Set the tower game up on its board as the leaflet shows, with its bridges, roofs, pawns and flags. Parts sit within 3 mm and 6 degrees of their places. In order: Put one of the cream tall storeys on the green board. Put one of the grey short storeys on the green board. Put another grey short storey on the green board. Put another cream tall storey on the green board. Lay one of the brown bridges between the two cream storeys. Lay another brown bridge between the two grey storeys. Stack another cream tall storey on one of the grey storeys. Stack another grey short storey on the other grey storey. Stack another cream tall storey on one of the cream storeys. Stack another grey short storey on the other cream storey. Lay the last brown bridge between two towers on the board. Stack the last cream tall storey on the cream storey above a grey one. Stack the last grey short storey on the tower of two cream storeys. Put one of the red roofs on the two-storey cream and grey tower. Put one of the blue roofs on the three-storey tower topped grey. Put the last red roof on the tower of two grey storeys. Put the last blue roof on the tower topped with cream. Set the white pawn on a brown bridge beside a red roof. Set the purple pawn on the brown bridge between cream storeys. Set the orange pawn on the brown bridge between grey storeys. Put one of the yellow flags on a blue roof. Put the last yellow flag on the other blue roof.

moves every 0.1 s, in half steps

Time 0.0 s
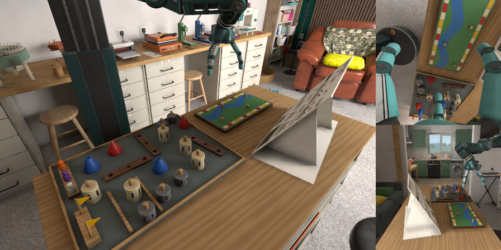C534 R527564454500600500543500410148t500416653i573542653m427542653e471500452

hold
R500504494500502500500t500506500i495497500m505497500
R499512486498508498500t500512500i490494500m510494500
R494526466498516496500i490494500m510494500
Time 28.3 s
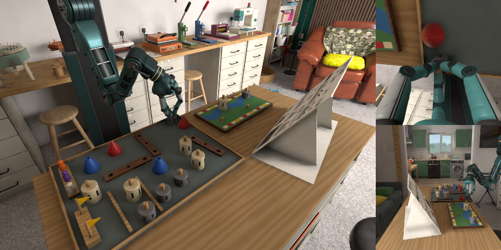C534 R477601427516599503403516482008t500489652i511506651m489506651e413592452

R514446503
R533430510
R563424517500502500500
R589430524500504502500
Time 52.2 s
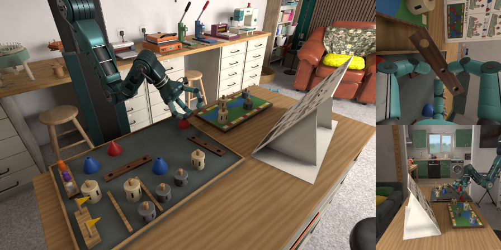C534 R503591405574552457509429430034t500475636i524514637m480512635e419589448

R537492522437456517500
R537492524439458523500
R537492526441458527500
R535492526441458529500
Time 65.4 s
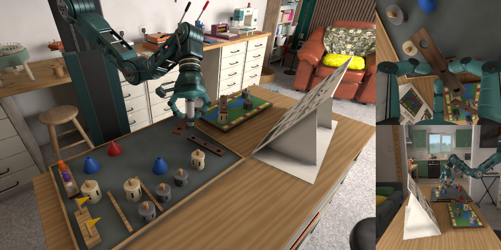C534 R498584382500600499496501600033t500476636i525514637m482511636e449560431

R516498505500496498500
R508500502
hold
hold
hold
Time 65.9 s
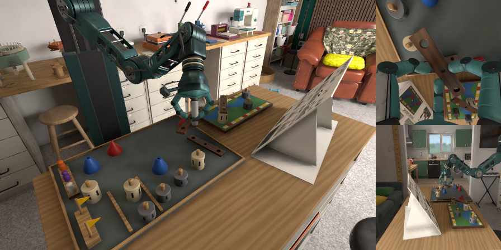C534 R500584383501600499495501600033t500476636i525514637m482511636e450559432

B496500505
B484500519
R500498504 B470499537
B461498550
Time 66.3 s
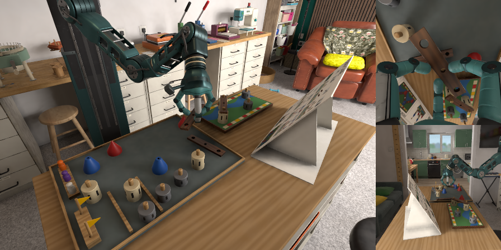C534 R502585393500600500490500600033t500476636i525514637m482511636e450559441

R499492514 B459498551
B466499541
B481499523
R501506486 B499500512
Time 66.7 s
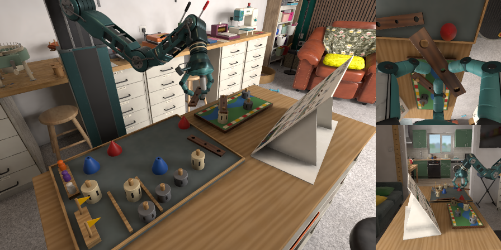C534 R505583424501600498478502598033t500476636i525514637m482511636e448559462

R503506484 B515500516
R506506492 B528501533
B540502551
R504502506 B548502562
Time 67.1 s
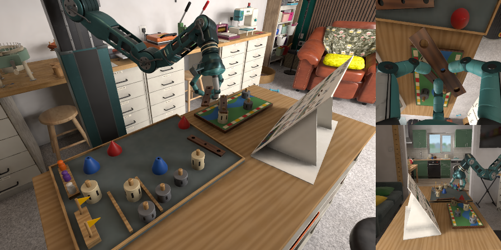C534 R519584427501600499469501595033t500476636i525514637m482511636e459559461

R504502502500500502500 B553503566
B553503568
B549503563
B541502552
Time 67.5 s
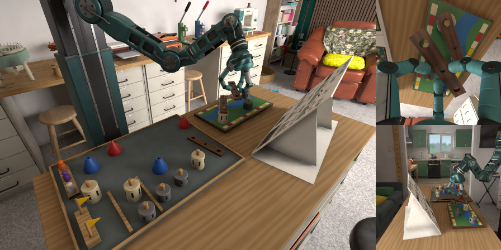C534 R547584440500600500451500587033t500476636i525514637m482511636e480559462

B530501537
R494496502 B517501520
R494496498
hold
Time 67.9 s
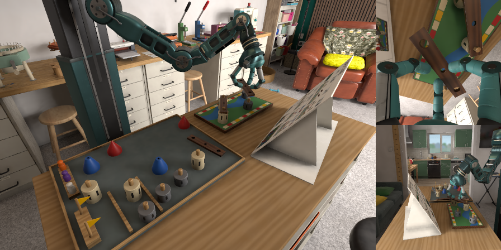C534 R556584447500600499445500583033t500476636i525514637m482511636e489559464

R496496498
hold
R502502500
hold
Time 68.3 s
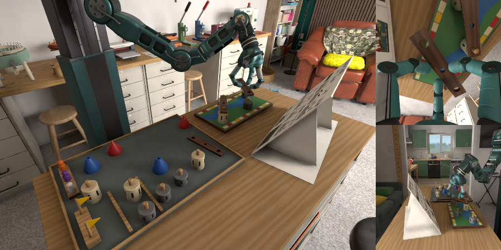C534 R556584446500600500445501584033t500476636i525514637m482511636e488559463

hold
R498498500
hold
hold
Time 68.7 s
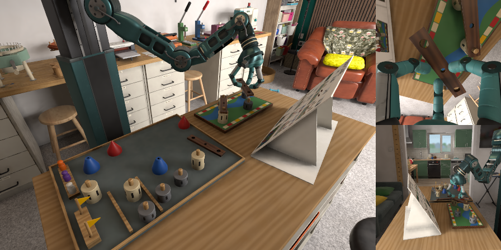C534 R555584446500600500445501584033t500476636i525514637m482511636e488559463

R504490508500504500500
R511482522500508500500
R528496551500518500500
R544518574500528500500
